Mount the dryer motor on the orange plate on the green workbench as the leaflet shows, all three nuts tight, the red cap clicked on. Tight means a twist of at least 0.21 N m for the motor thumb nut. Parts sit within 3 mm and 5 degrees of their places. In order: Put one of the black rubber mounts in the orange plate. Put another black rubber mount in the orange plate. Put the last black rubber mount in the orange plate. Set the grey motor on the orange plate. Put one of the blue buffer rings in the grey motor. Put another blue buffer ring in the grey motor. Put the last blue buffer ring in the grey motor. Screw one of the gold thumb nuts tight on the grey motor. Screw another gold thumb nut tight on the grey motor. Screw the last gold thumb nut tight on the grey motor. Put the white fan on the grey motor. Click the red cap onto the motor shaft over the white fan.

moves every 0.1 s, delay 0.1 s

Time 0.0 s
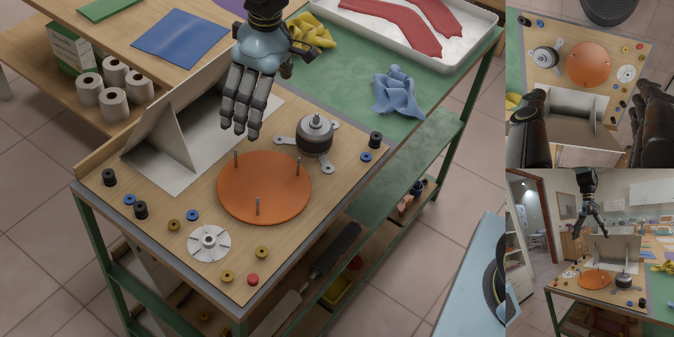C550 R503699464500600500449500414152t500408676i530590678m500590678r470590678e576561406

hold
R494498502t500503500i500497500m500497500r500497500
R485496506500501500500t500507500i500493500m500493500r500493500
R472494512500503500500t500510500i500490500m500490500r500490500
R460492518500504500500t500511500i500489500m500489500r500489500
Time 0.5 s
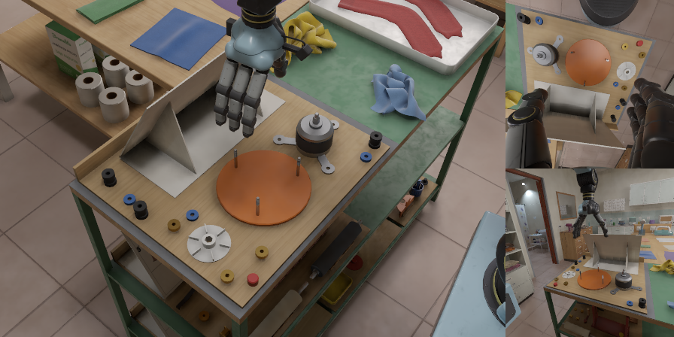C550 R499698466500600500448500414149t500412677i530585679m500585679r470585679e575562407

R452490521500505500500t500509499i500489499m500489499r500489499
R448490521500505500500t500508499i500489499m500489499r500489499
R447491521500505500500t500506499i500490499m500490499r500490499
R447493521501506500500t500506500i500490500m500490500r500490500
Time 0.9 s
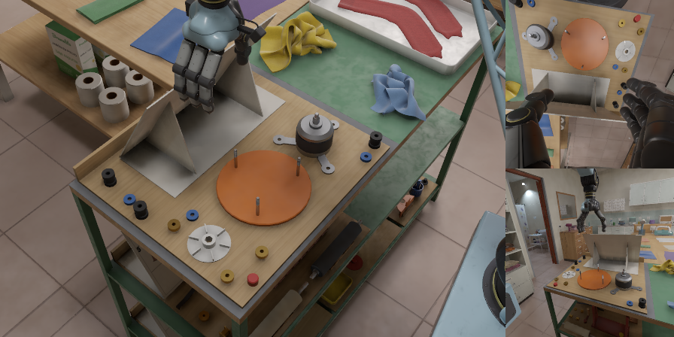C550 R479693475500600499442500418124t500423676i530571678m500571678r470571678e564570415

R447496523501506501500t500507500i500489500m500489500r500489500
R447498523501505501500t500508500i500488501m500488501r500488501
R448501524501505501500t500509500i500488500m500488500r500488500
R447503524501506501500t500510500i500488500m500488500r500488500
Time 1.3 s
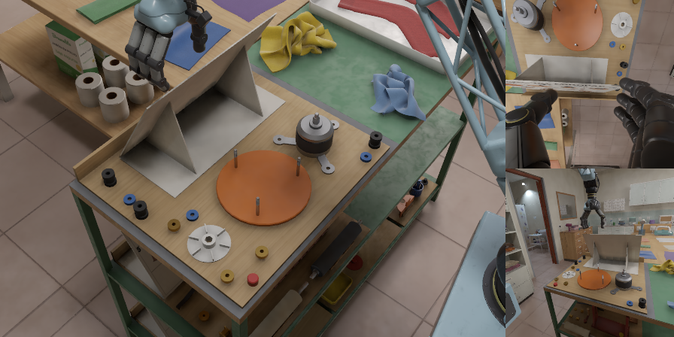C550 R456691484501600499436500424104t500431676i530558678m500558678r470558678e549583423

R450504522501506501500t500510500i500488500m500488500r500488500
R455505519501505500500t500510500i500488500m500488500r500488500
R466504515501503500500t500510500i500488500m500488500r500488500
R478504510501502501500t500510500i500488500m500488500r500488500
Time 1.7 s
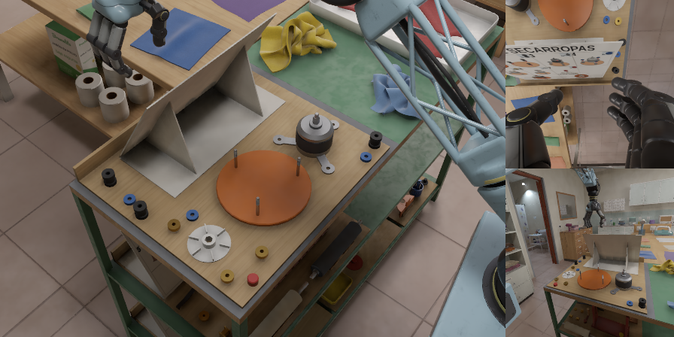C550 R436693493501600499430500429080t500441676i530544678m500544678r470544678e532602430

R490502506t500510500i500495500m500495500r500495500
R497500502t500511500i500495500m500495500r500495500
Rt500511500i500497500m500497500r500497500
Rt500512500
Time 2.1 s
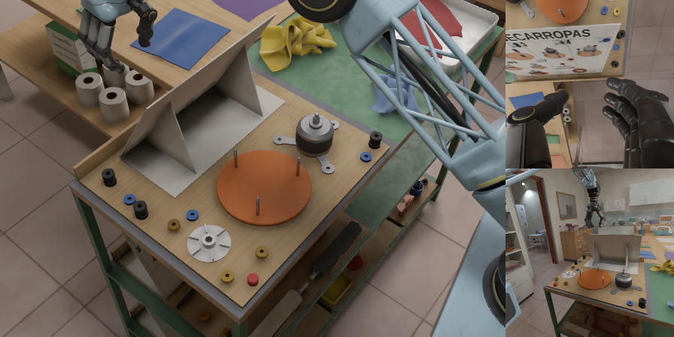C550 R431694495500600500429500430061t500452676i530536678m500536678r470536678e526610431

Rt500501500i500499500m500499500r500499500
Rt500507498i500495499m500495499r500495499
Rt500502500i500499500m500499500r500499500
Rt500505500
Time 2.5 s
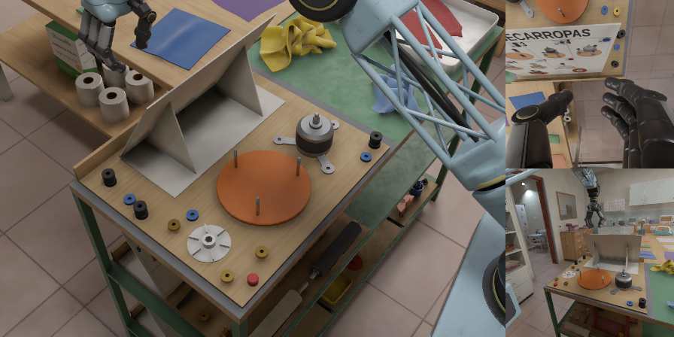C550 R431694495500600500429500430050t500459676i530533678m500533678r470533678e527609431

Rt500501500i500501500m500501500r500501500
R497504496t500508498i500497499m500497499r500497499
R492512490500499500500t500503500i500501500m500501500r500501500
R485522482499498500500t500504500i500499500m500499500r500499500
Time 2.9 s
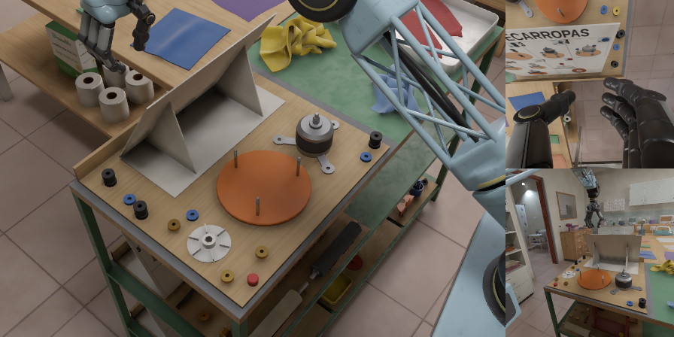C550 R431695494500600500429500430044t500464675i530532677m500532677r470532677e526609431

R479531475499497500500t500499501i500502501m500502501r500502501
R475537469500497501500
R473539465500497501500
R473539464500497501500
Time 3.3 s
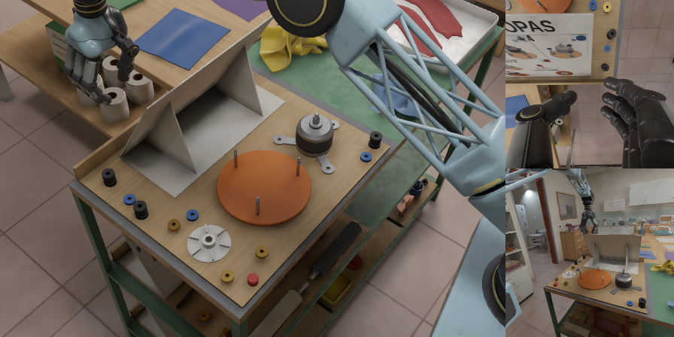C550 R421709483500600499432499427045t500465676i530533678m500533678r470533678e521614428

R472539465499496501500
R474540465499496501500
R478541464500497501500
R490542463500497501500
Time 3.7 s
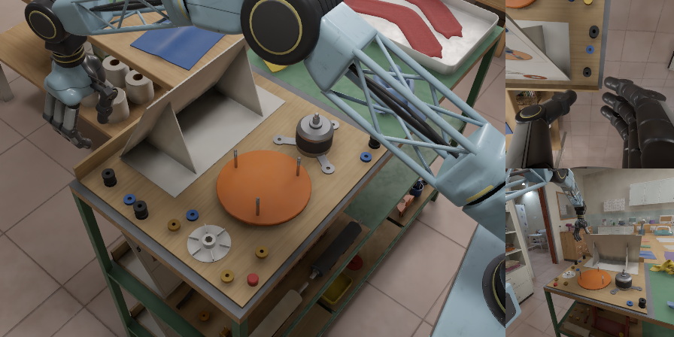C550 R410726467499600498436498423045t500465676i530533678m500533678r470533678e512622424

R507543464500496501500
R525538469499496501500
R540530475499497501500
R546523481499498501500
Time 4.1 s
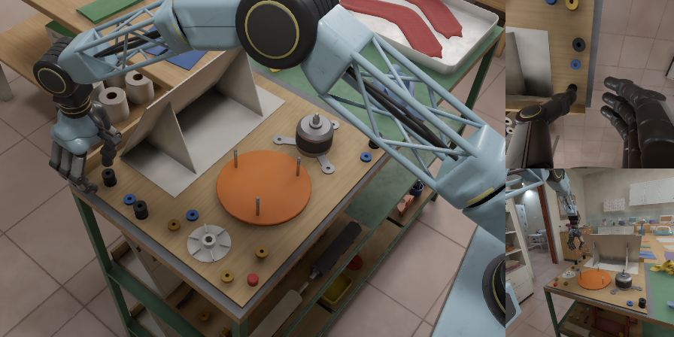C550 R415744453499600498440498420045t500465676i530533678m500533678r470533678e511621420

R545519486
R536515490499499500500
R525511493
R513506495500499500500
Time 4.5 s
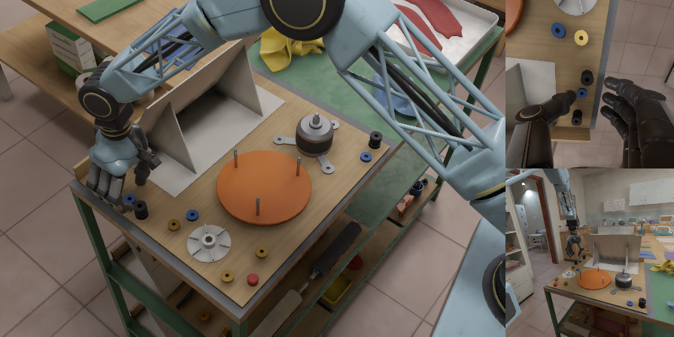C550 R432751447498600497441496419045t500465676i530533678m500533678r470533678e519610422

hold
hold
R500500501
hold
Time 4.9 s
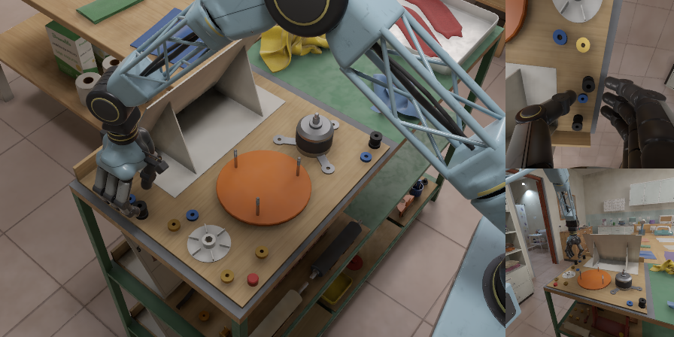C550 R434752447498600497442497419045t500465676i530533678m500533678r470533678e520608422

hold
R500499500
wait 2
R501507499
R502515498
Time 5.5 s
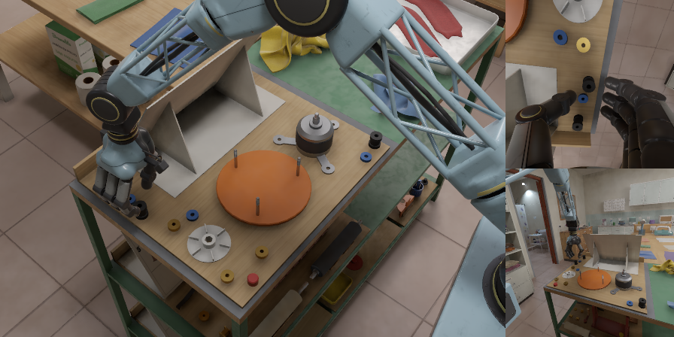C550 R434752447498600497442497419045t500465676i530533678m500533678r470533678e520608422

R502521498
R501522498
R500517499
R500511500
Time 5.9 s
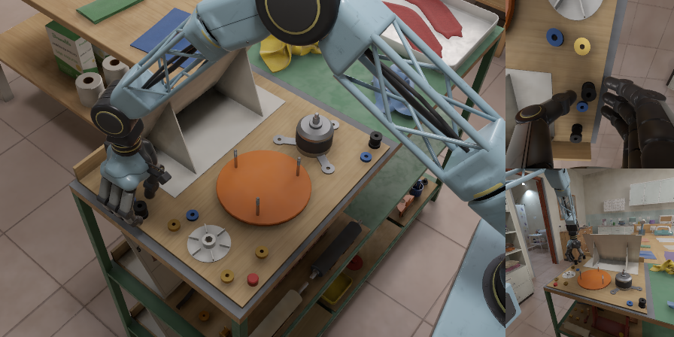C550 R435761446498600497442497419045t500465676i530533678m500533678r470533678e517612423

R501505500
hold
hold
hold
hold
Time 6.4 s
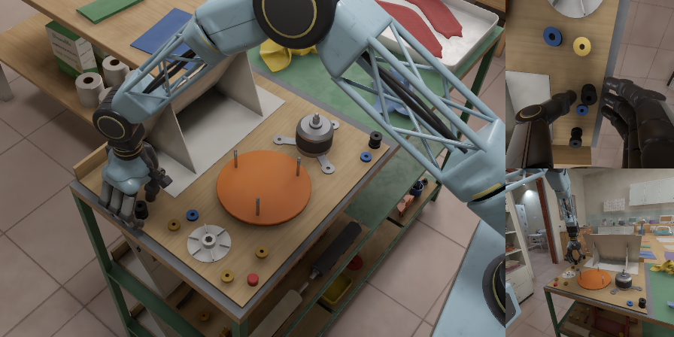C550 R435763446498600497442497419045t500465676i530533678m500533678r470533678e516614423

Rt500503500i500496500m500496500r500496500
Rt500507500i500493500m500493500r500493500
Rt500510500i500489500m500489500r500489500
Rt500504500i500499500m500499500r500499500
Rt500506499i500496499m500496499r500496499
Rt500501500i500498500m500498500r500498500
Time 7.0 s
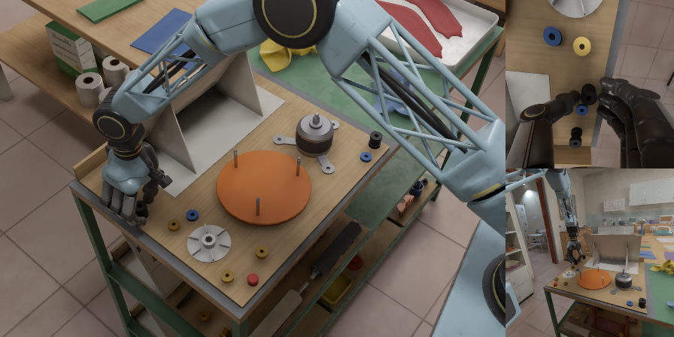C550 R435763446498600497442497419030t500472676i530525678m500525678r470525678e517614423

Rt500504500i500495500m500495500r500495500
Rt500504500i500496500m500496500r500496500
Rt500502500i500499500m500499500r500499500
Rt500510496i500495498m500495498r500495498
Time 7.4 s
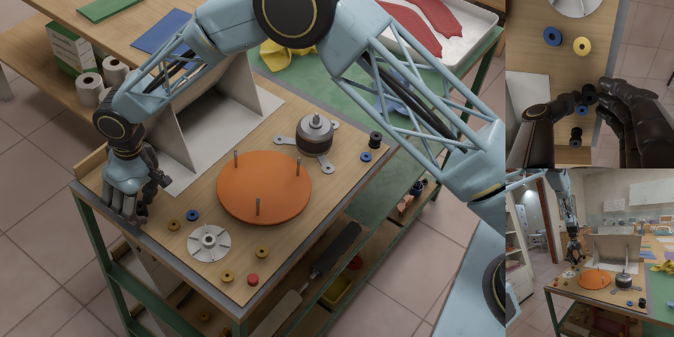C550 R435763446498600497442497419025t500474676i530522678m500523678r470522678e517614423

Rt500517493i500492497m500490496r500492497
hold
R500495500t500513495i500494498m500487496r500494498
R500485500t500509498i500497500m500484496r500497500
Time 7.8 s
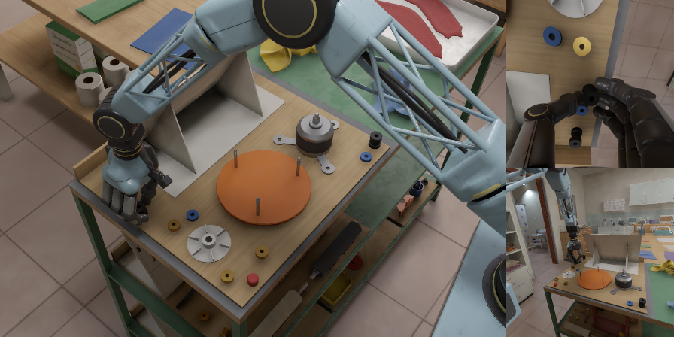C550 R435763446498600497442497419022t500480673i530516676m500526678r470516676e517614423

R508477497t500507498i500499500r500499500
R522474492t500506499m500485496
R536476491499499499500t500505499i500501501m500488497r500501501
R548480494t500503499i500502501m500489497r500502501
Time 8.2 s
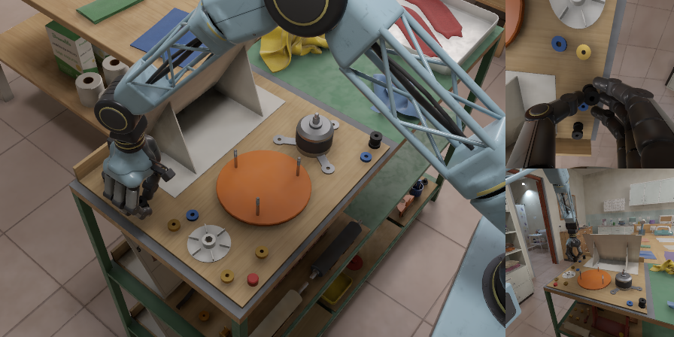C550 R439755444498600498442497419022t500480674i530513675m500525679r470513675e521606421

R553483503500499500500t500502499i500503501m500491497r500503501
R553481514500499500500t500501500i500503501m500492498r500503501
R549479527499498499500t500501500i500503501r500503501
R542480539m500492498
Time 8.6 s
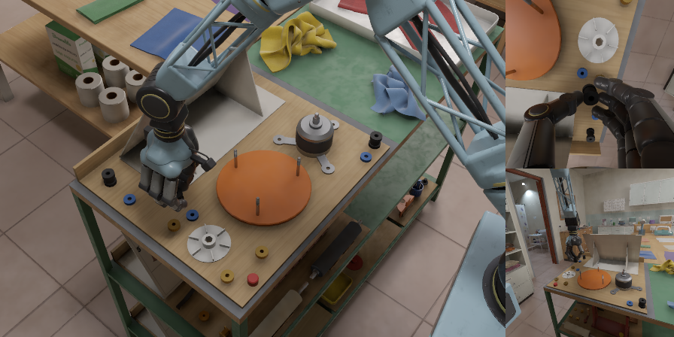C550 R460747445497600498443497418023t500478675i530516676m500524679r470516676e535592422

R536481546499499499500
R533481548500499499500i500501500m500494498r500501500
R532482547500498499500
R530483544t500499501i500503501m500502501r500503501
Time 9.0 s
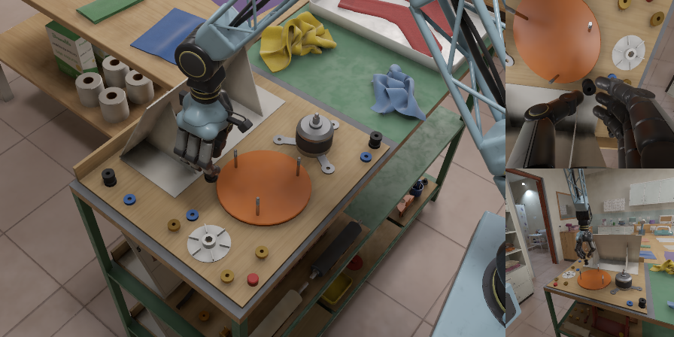C550 R476738463498600497445497416018t500478675i530517677m500519677r470517677e550586429

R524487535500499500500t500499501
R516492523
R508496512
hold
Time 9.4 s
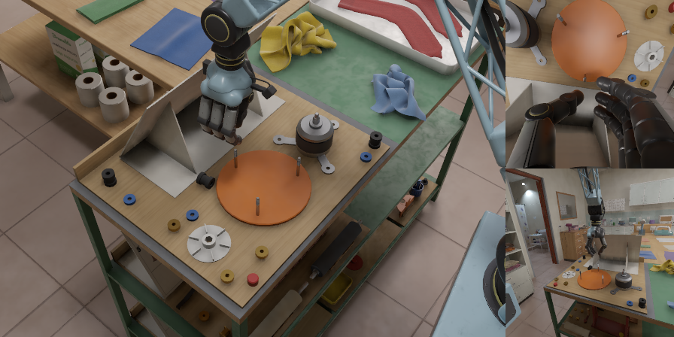C550 R486733478498600497447496415019t500477676i530520678m500520678r470520678e559585434

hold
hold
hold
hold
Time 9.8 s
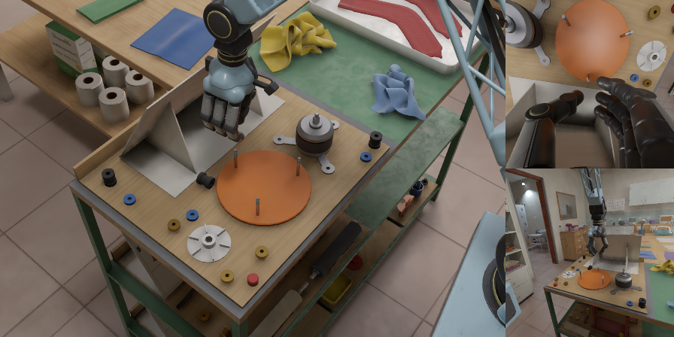C550 R487732480498600497447497415020t500477676i530520678m500520678r470520678e559585434

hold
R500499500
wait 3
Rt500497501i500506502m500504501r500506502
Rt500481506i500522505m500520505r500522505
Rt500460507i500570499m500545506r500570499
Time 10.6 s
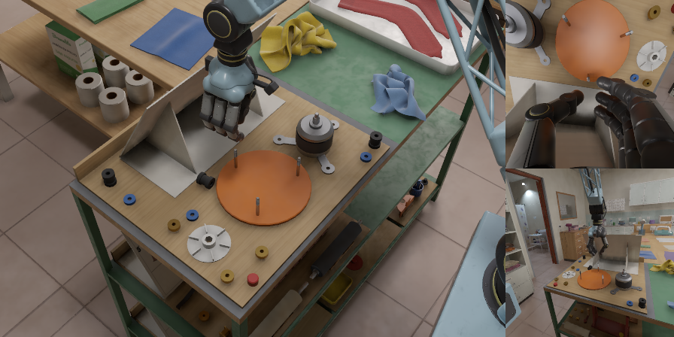C550 R487732480498600497447497415020t500477676i530521678m500521678r470521678e559585434

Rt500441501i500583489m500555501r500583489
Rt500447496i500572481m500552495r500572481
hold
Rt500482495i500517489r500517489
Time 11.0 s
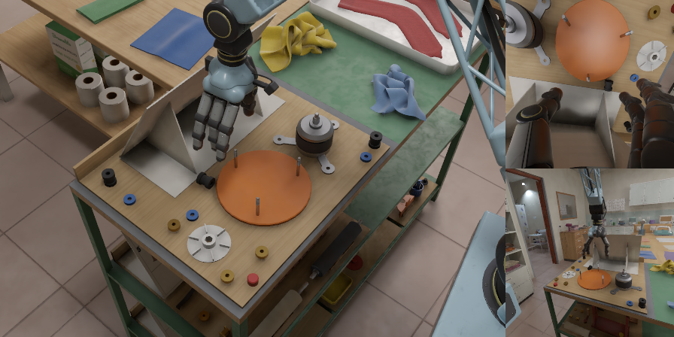C550 R487732480498600497447497415123t500428682i530600674m500574683r470600674e559585434

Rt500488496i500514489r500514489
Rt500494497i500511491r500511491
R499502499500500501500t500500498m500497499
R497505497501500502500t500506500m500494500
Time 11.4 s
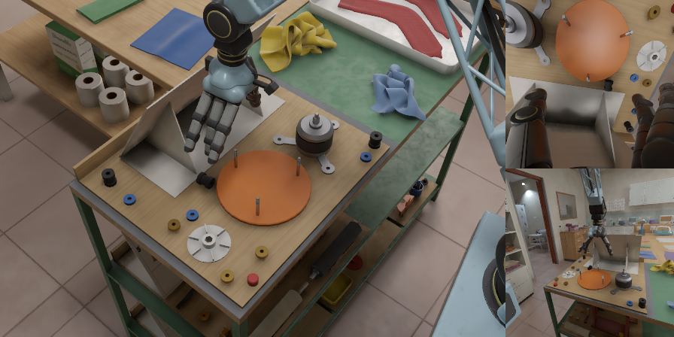C550 R487732480498600497447497415152t500408676i530621660m500590679r470621660e559585434

R495508496502500503500t500509500m500491500
R494509495503500503500t500510500m500490500
R493512494503500504500t500510499m500489499
R492514494503500505500t500508499m500490499
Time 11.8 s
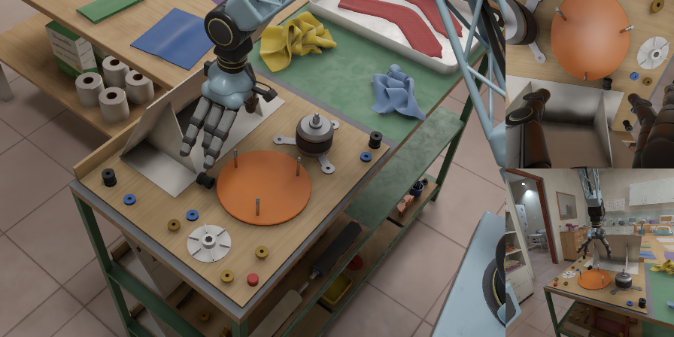C550 R485735478495600499447497415140t500417676i530624657m500580679r470624657e558585433

R490516493504500506500t500507500m500490500
R489518491505500506500t500506500m500490500
R488519489505501506500t500507500m500489500
R489519489505501507500t500507500m500488500
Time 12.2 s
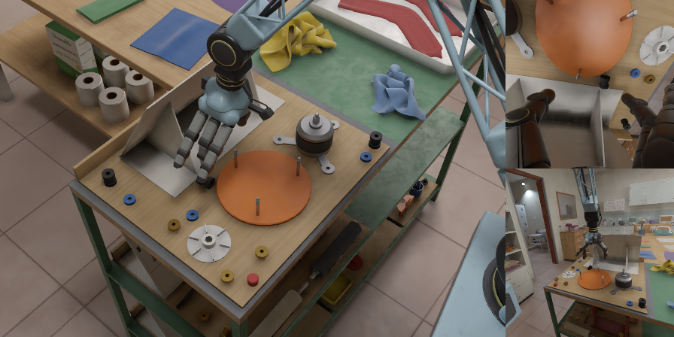C550 R481742475487599505447497415119t500426676i530624657m500568678r470624657e555587433

R490518491505500507500t500508500m500488500
R490516491504500506500t500508500m500488500
R489516491504500505500t500509500m500488500
R489515492504500505500t500509500m500488500
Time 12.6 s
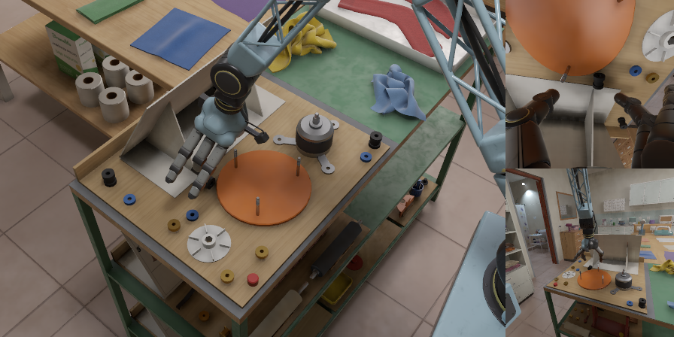C550 R476750471478597511446498416097t500433676i530625657m500554678r470624657e549588431

R492512493503500504500t500509500m500488500
R495508496502500503500t500509500m500488500
R496506497502500503500t500509500m500488500
R497506497502500502500t500509500m500488500
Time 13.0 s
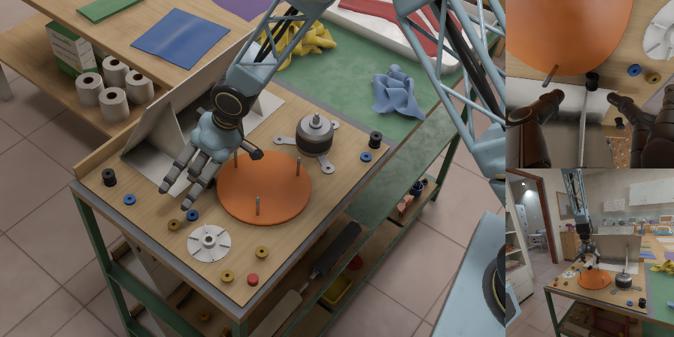C550 R472755469473595515446498416074t500443676i530625657m500540678r470624657e543590428

R498504497t500510500m500495500
R499501499501500501500t500511500m500495500
Rt500512500
Rt500512500
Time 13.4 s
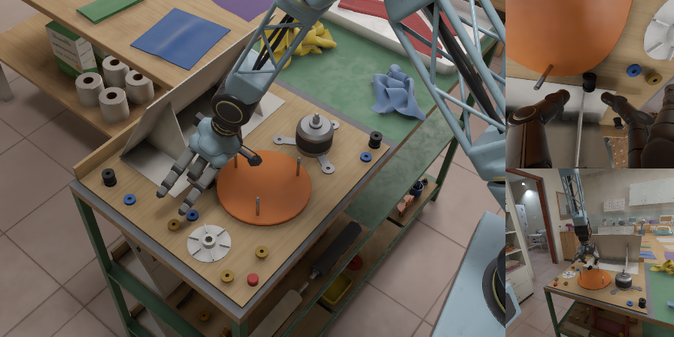C550 R471757468471594517446499416054t500453676i530625657m500531678r470624657e541591426

R500500500t500512499
Rt500503499i500499501m500495499r500499501
Rt500509497i500495505m500484495r500495505
Rt500502500i500501500m500501500r500501500
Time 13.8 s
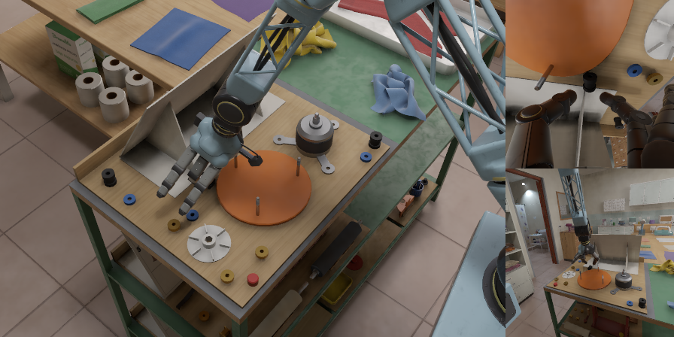C550 R471757468470594517446499416039t500465676i530625657m500528678r470624657e541591426

Rt500502500i500501499m500501500r500501499
R499505499t500502501m500509503
R499513498
R498518498i500503497m500503501r500503497
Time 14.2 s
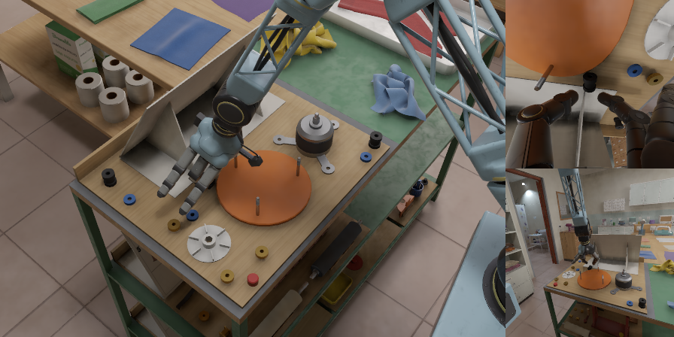C550 R471757468470594517446499416034t500468675i530623659m500525677r470623659e540591426

R499519499
R500516499
R500512500
R500508500
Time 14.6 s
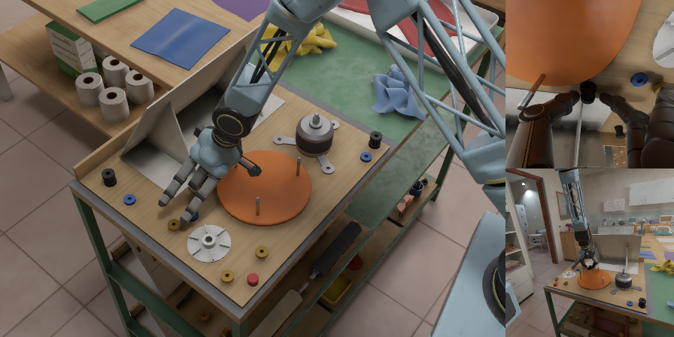C550 R471765467470594517446499416034t500470676i530622660m500528678r470622660e535597428

hold
hold
Ri500504496
hold
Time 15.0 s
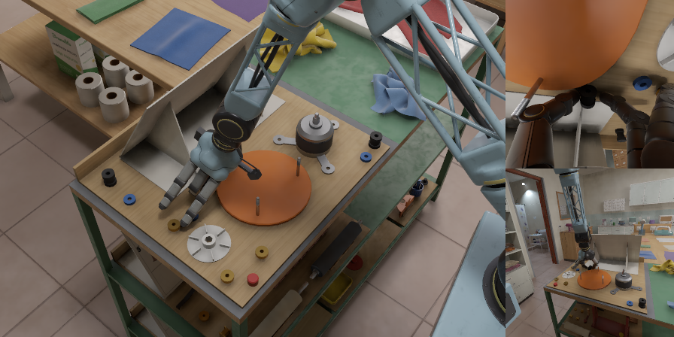C550 R471767467470594517446499416034t500470676i530622660m500528678r470622660e534598428

Rt500503500i500503497m500496500r500503497
Rt500504500m500495500
Rm500495500
Rt500504500m500495500
Rt500504500m500495500
Rt500504500m500495500
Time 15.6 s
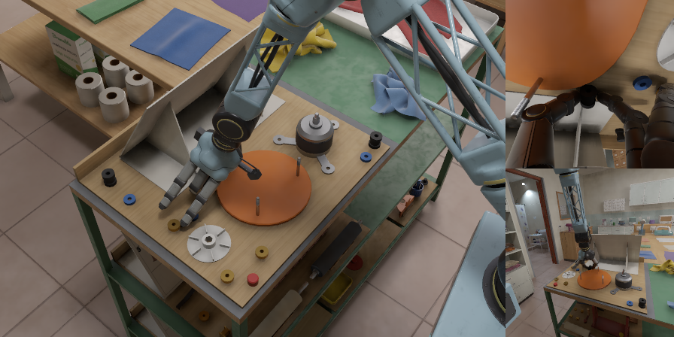C550 R471767467470594517446499416026t500473676i530621660m500523678r470621660e534598428

Rt500504500m500495500
Rt500499500m500494500
R500495500t500502499i500503497m500495498r500503497
R500485500t500506498i500499500m500490496r500499500
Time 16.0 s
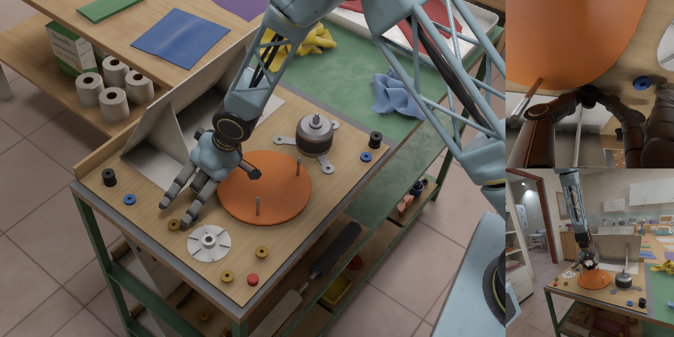C550 R471767467470594517446499416020t500476676i530621660m500519679r470621660e534598428

R500474500t500509497i500495504m500489495r500496504
R501466500t500506498i500493505m500494497r500493505
R500461500499499500500t500504499i500496503m500496499
R500458499499499499500t500504499m500495498r500495503
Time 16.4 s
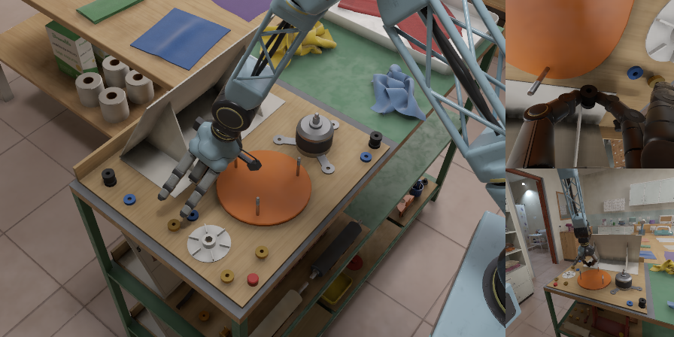C550 R471757467470594518446499416018t500476675i530613666m500517678r470615665e540591426

R502459499498494496500t500505498i500501499m500493497r500492505e530478498
R504461496495486491500t500506498i500501500m500491496r500492505e532485506
R508470494493479486500t500507498m500490496r500492505
R510485493493473482500t500508498i500501499m500489496r500492505
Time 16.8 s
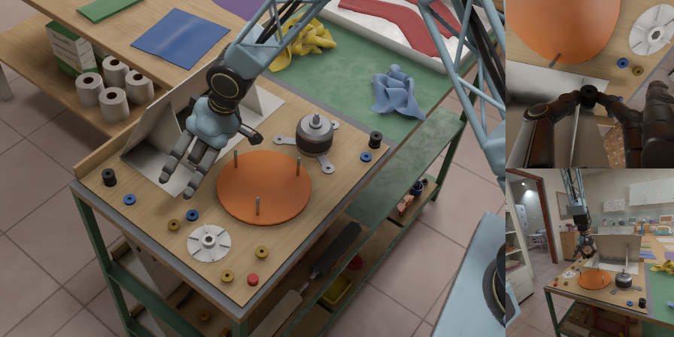C550 R472740466475596512455499411018t500476675i530608670m500517677r470607670e552582425

R510497491494470479500t500509497i500498501m500487495r500493504
R510501490496470478500i500495503
R511501489499471478500t500509497i500495503
R511501488501471478500i500495503r500498501
